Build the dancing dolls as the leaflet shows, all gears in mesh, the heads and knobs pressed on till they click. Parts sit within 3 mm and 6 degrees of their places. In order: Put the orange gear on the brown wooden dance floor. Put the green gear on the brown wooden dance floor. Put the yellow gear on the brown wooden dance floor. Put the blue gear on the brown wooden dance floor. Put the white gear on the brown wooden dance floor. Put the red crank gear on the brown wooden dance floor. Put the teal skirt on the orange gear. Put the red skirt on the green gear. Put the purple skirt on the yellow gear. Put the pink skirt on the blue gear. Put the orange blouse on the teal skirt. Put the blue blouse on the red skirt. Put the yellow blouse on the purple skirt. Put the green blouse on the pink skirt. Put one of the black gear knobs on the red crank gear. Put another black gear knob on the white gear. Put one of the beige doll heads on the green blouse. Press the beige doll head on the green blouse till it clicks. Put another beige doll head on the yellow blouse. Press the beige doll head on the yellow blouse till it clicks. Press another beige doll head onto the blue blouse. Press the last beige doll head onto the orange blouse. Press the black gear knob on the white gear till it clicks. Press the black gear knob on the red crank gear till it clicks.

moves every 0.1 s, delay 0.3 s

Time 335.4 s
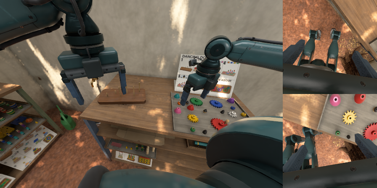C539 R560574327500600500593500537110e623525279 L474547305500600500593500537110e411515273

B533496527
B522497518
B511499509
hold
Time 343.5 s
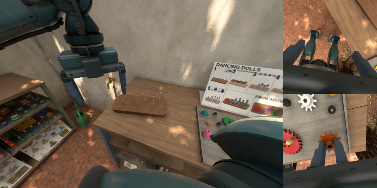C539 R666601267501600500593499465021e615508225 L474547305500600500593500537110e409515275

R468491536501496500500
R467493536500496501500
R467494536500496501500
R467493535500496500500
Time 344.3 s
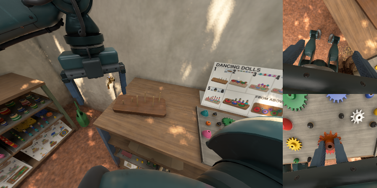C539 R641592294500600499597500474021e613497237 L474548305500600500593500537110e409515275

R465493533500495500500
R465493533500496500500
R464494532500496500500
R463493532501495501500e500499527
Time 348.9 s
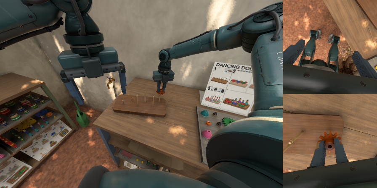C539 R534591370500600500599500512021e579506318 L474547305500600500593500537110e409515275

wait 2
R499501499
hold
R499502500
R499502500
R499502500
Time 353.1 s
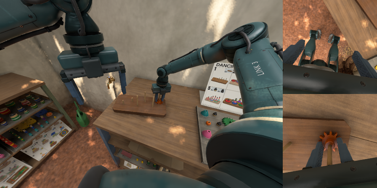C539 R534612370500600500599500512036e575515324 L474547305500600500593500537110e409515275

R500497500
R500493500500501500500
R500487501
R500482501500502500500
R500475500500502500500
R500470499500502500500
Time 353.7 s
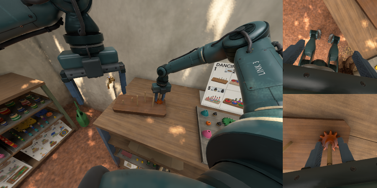C539 R534610370500600500599500511036e576514323 L474547305500600500593500537110e409515275

R500467500500503500500
R501468501499503499500
R502473500499503499500
R505478497500503500500e510494493
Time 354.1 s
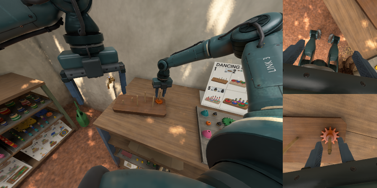C539 R534599370500600500600500508036e578509320 L474547305500600500593500537110e409515275

R511487492e519501492
R517494489500502500500
R524498485500504500500
R530499482500505500500
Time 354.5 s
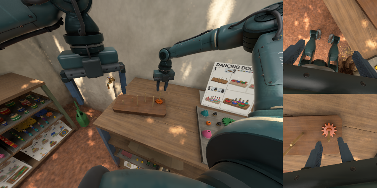C539 R536588370500600500600500504036e583506316 L474547305500600500593500537110e409515275

R535499479499506500500
R539498477499506500500
R540499477500507500500
R540500477500507499500
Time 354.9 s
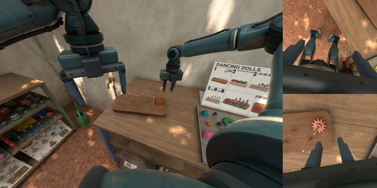C539 R545587364500600500600500499036e592506311 L474547305500600500593500537110e409515275

R539501478500507499500
R539502480499506500500e533524470
R537503481499506500500e524515470
R535505482499506499500e515500471
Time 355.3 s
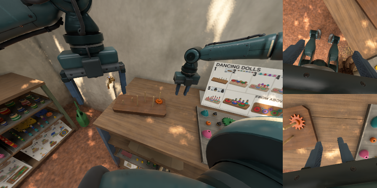C539 R563586353500600500599500488036e612514295 L474547305500600500593500537110e409515275

R536505483500506499500
R541504482500506499500
R545504481499506499500
R549504483499506499500
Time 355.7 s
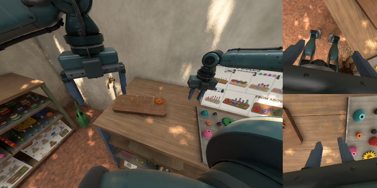C539 R576588345499600500598501480036e619518285 L474547305500600500593500537110e409515275

R550505485500506500500
R549507486500506500500
R547509488500505499500
R544510489500505499500
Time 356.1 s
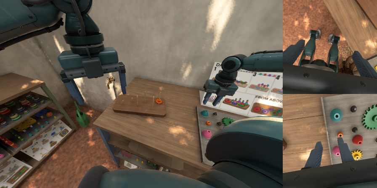C539 R598590337500600500596500470036e621509269 L474547305500600500593500537110e409515275

R541511490500504500500
R538511490500503500500
R532513491
R523516494499501499500
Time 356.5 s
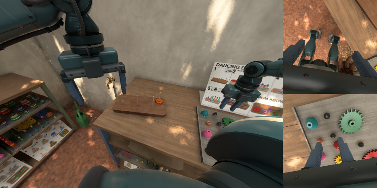C539 R615594332500600500593500464036e621508264 L474547305500600500593500537110e409515275

R516519497
R510519499
R504516500
R501511500
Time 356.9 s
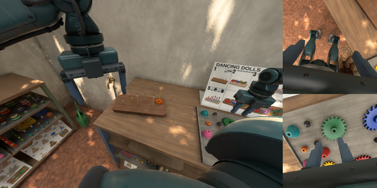C539 R629600328500600500592500461036e622510263 L474547305500600500593500537110e409515275

R500507500
hold
hold
hold
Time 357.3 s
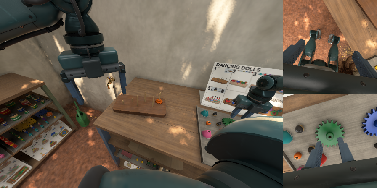C539 R631607328500600499592500461036e623513264 L474547305500600500593500537110e409515275

hold
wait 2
Re505509494
Re508516489
Re507518489
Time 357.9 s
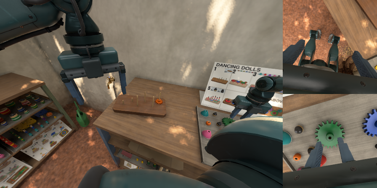C539 R631607328500600499592500461036e623513264 L474547305500600500593500537110e409515275

Re506518491
Re506517491
Re506517492
Re505518492
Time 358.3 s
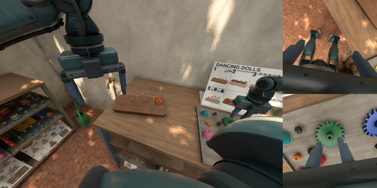C539 R631607328500600500592500461036e625518261 L474547305500600500593500537110e409515275

Re504518493
Re504518494
Re503518494
hold
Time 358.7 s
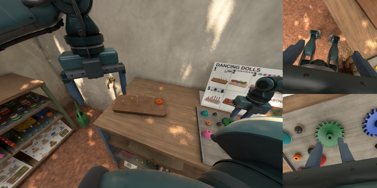C539 R631607328500600500592500461036e628526258 L474548305500600500593500537110e409515275

R500500500500500500500
R500499500
hold
hold
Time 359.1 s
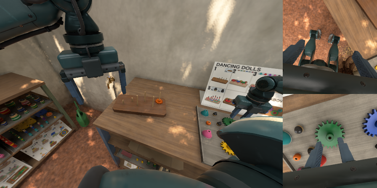C539 R631607328500600500592500461036e629532255 L474547305500600500593500537110e409515275

R500501500
R500503500
R500505500
R500509500
R500512500
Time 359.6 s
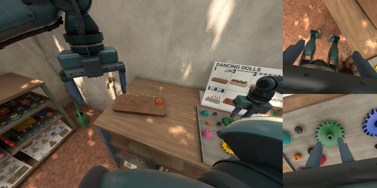C539 R631607328500600500592500461036e629532255 L474547305500600500593500537110e409515275

R501514500
R501514500
R500513500
R499512500e501505502
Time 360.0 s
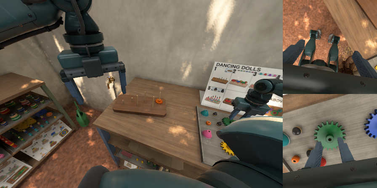C539 R631611328500600500592500461036e629532257 L474547305500600500593500537110e409515275

R499508500
R499505500
hold
hold
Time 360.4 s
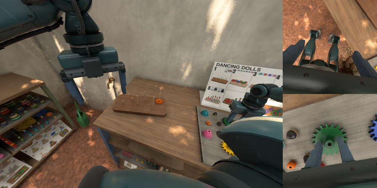C539 R631617328500600500592500461036e629535258 L474548305500600500593500537110e409515275

R500500500500500500494
hold
R500500500500500500494
R500500500500500500494
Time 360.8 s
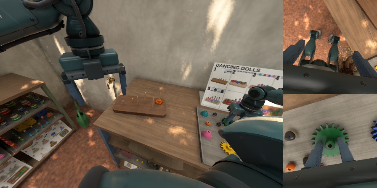C539 R631619327500600500592500461036e629535258 L474548305500600500593500537110e409515275

R500500500500500500494
R500500500500500500494
hold
R500500500500500500494
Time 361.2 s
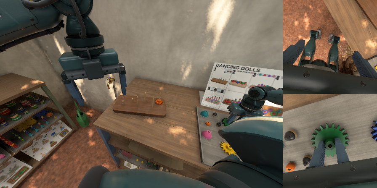C539 R631619327500600500592500461022e629535258 L474548305500600500593500537110e409515275

R500500500500500500494
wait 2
R500497500
R500492500500499500500
R500485500
R498479501500498500500
R494473501500497500500
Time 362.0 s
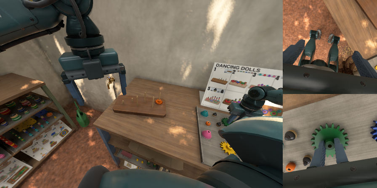C539 R631618328500600500592500461021e629535258 L474548305500600500593500537110e409515275

R488468501500496500500
R480468503500496500500
R471470507500495500500
R464474512499494500500
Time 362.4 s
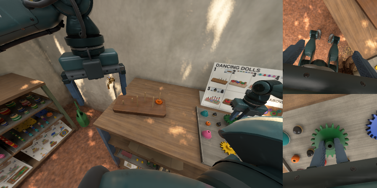C539 R629608328500600500594500465021e629533255 L474548305500600500593500537110e409515275

R459478514499493501500
R456481513500493501500e499509521
R455482511500493500500
R455482510500492500500
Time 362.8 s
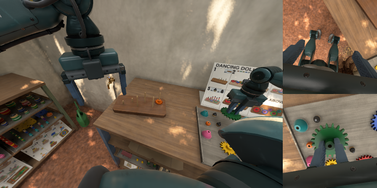C539 R617595332500600500596499472021e629533259 L474548305500600500593500537110e409515275

R454484511500491500500
R453488511500491501500
R452490510500492501500
R451490512500492500500
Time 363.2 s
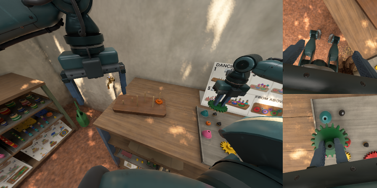C539 R597587337500600500599500484021e628536271 L474548305500600500593500537110e409515275

R452491514500492500500
R452494514500492500500
R454497514500492500500
R454499514500492500500
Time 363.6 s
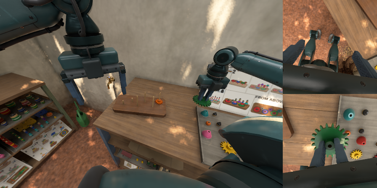C539 R579583341500600500600500494021e624540283 L474548305500600500593500537110e409515275

R453500515500492501500
R451500516500493501500e466506537
R451500515500494500500
R454500513501495500500
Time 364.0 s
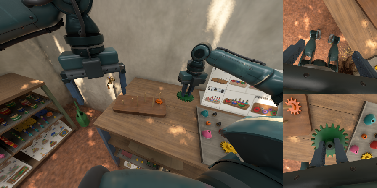C539 R559581348500600499600500507021e614545301 L474548305500600500593500537110e409515275

R458501510501495500500
R463500509501496500500e470499520
R468500508500497501500e476493515
R475503508
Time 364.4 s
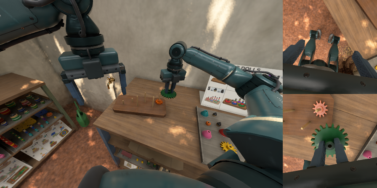C539 R536581355500600499599500517021e596548319 L474548305500600500593500537110e409515275

R482508507
R490513505
R495514503
R499513501
